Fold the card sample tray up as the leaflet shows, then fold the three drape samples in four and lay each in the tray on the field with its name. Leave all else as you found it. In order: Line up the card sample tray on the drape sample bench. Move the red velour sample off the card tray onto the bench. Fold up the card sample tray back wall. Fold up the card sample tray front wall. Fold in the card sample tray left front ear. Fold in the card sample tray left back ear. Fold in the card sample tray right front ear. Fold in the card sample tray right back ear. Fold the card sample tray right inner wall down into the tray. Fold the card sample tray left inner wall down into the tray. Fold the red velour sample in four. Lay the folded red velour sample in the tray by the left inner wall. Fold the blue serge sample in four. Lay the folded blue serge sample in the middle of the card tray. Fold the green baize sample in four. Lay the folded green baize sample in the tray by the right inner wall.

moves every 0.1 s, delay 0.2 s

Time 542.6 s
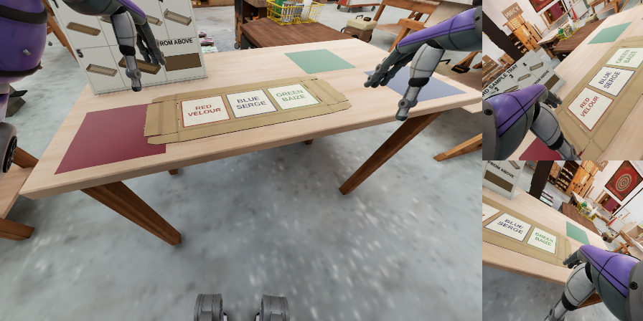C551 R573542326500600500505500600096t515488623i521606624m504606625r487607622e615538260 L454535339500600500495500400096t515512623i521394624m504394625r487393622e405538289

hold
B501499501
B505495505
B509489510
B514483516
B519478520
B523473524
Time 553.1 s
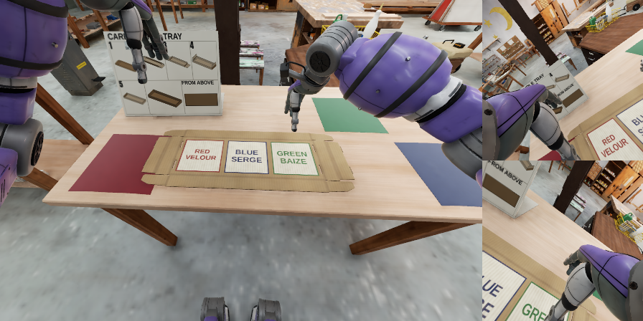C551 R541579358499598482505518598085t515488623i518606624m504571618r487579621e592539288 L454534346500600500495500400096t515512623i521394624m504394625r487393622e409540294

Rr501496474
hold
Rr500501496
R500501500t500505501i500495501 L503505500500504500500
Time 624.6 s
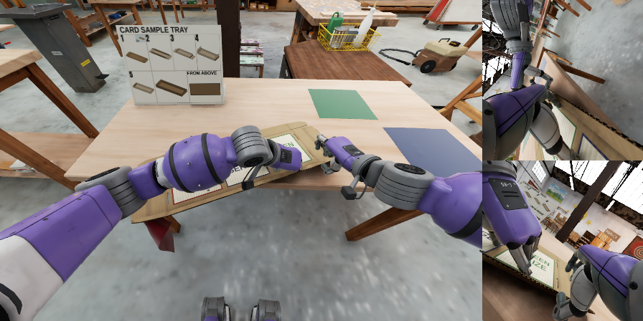C551 R563598332491590543481456588027t514518607i516577607m506544574r490540566e623541240 L534604329507585553401501512065t515509622i516402625m506456575r490460566e437574290

R501500498 Li511505502
R501500498
R501501499t500499500
Rt500498500
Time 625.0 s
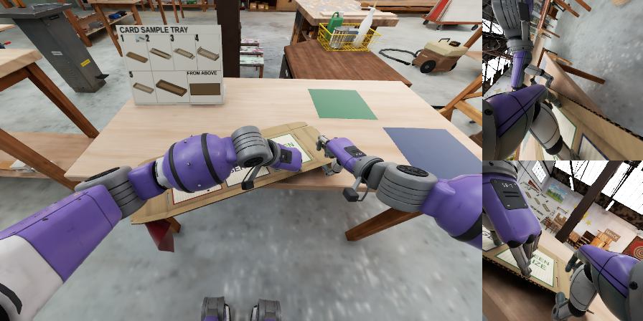C551 R563598331490590543481456587027t515519606i516577607m506544574r490540566e624541239 L534604329507585553401501512065t515509622i516402626m506456575r490460566e436574290

Li510506502
hold
Rt500499500
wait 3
Li510505501
hold
Li510504501
Li510505502
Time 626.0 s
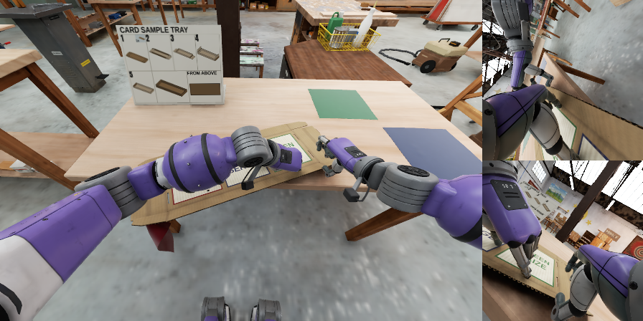C551 R563598331491590543481456588029t516517607i516577607m506544574r490540566e624541239 L534604329507585553401501512065t514509622i516402626m506456575r490460566e436574290

hold
Li510506502
hold
hold
Li510505501
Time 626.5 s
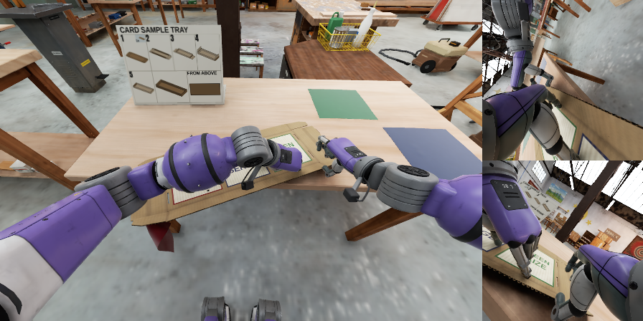C551 R563598331491590543481456588029t516517607i516577607m506544574r490540566e624541239 L534604329507585553401501512065t514509622i516402626m506456575r490460566e436574290

hold
hold
Li510505502
hold
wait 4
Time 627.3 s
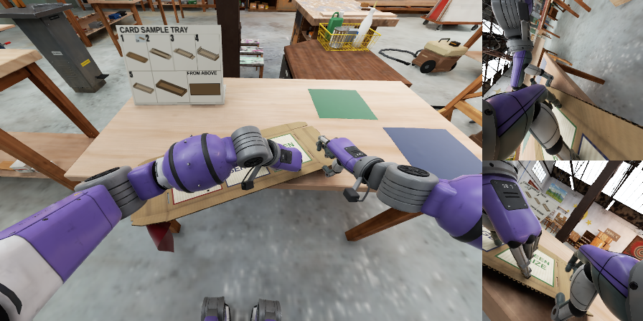C551 R563598331491590543481456588029t516517607i516577607m506544574r490540566e624541239 L534604329507585553401501512065t514509622i516402626m506456575r490460566e436574290

hold
hold
Li509504501
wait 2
Li510503501
R501499500
R502489499 Li509504501
R503481500 Li509504502
R499485509497498499500 Li509505502
R495495518493496498500
R492501525490494497500
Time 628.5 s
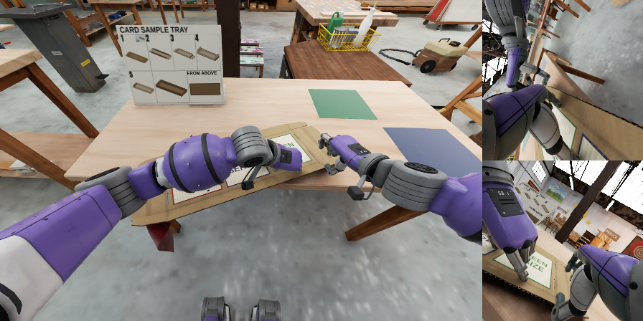C551 R564594330491590543481456588029t516517607i516577607m506544574r490540566e624539238 L534604329507585553401501512065t514509622i516402626m506456575r490460566e437574290

R491503527490494496500
R490504527490494496500
R490504527490494497500e487497535 Li509504501
R490505526490494497500
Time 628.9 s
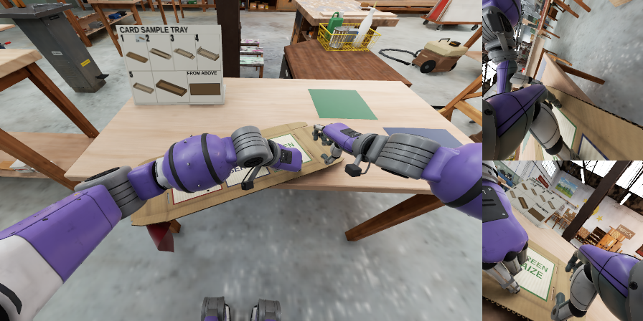C551 R561593339492595531473468591029t516517607i516577607m506544574r490540566e622540247 L534604329507585553401501512065t514509622i516403626m506456575r490460566e436574290

R490505527490494496500
R490506527490494496500
R490507526490495497500
R490513519491497497500
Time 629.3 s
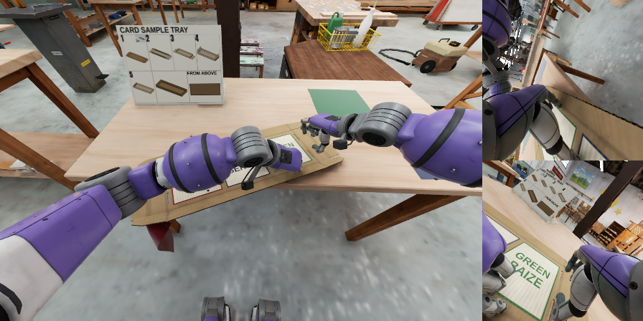C551 R557596351495599515463484591029t516517607i516577607m506544574r490540566e614539266 L534604329507585553401501512065t514509622i516402626m506456575r490460566e436574290

R491520513493499497500 Li509505502
R493521508495500497500
R495518505496500498500
R498513503
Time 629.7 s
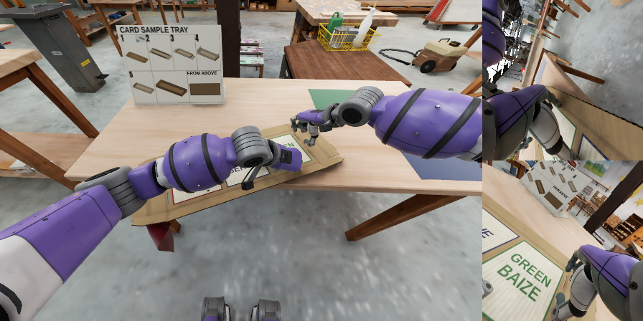C551 R553602358499600503459497591029t516517607i516577607m506544574r490540566e606540275 L534604329507585553401501512065t514509622i516402626m506456575r490460566e437574290

R500510502
R501508501
R500507500e499499501 Li509504501
R500505500
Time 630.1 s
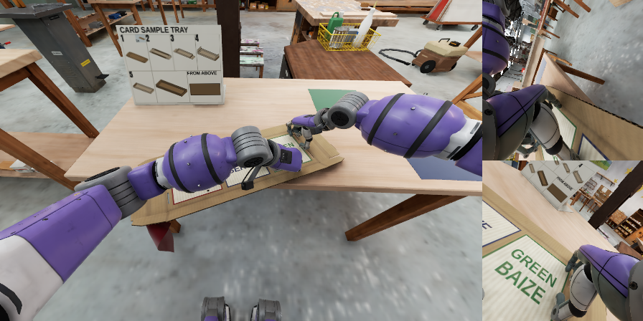C551 R552606358500600500459500591029t516517607i516577607m506544574r490540566e604542277 L534604329508585553401501512065t514509622i516403626m506456575r490460566e436574290

Li509503501
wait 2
Rt501499500 L499511496
L499509496i509504501
L499507497
L499505497
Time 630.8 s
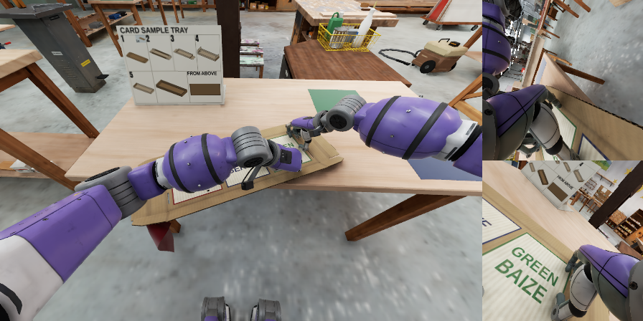C551 R552608359500600500459500591029t516517607i516577607m506544574r490540566e604542277 L534604329507585553401501512065t515509622i516402626m506456575r490460566e436574291

Ri500501501 L499503497i508505502
L499502496i508506502
L499500497i507506502
L499499498t498502501
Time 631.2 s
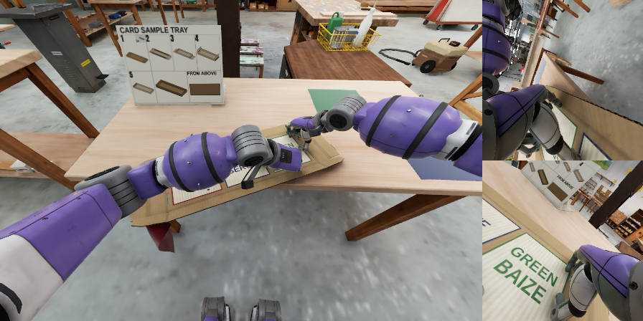C551 R552608358500600500459500591029t517516607i516577607m506544574r490540566e604542277 L534603329507585552401500512064t518509623i517402626m506456575r490460566e437573291

Rt499500500 L499496498t497503500
L499493498t497503500
L499488499i502500500e499491507
Rt499500500 L500485500i498495499
